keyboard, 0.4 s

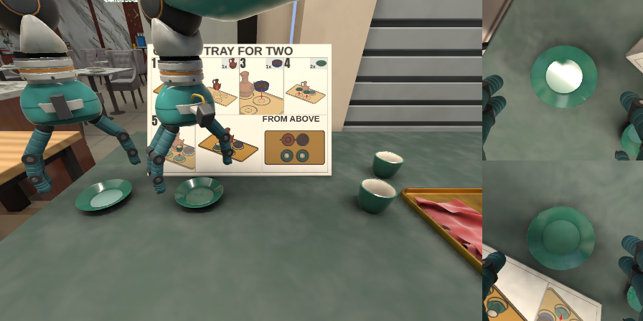R -82 192 304, 0 100 0, -81 0 -58, 117, tips 0 -67 145, 12 67 147, -12 66 147. L -264 188 300, 0 100 0, 81 0 58, 118, tips 0 68 145, 12 -67 147, -12 -67 146. Base. Head 0 30. Camera 261, 0 50 87, 100 0 0

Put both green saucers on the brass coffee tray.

R> d3 f29 w3 e1 x7 thumb 0 4 1 index 0 -3 1 middle 0 -3 1 L> d3 f31 w3 k1 x10 thumb 0 -7 1 index 0 4 1 middle 0 6 1
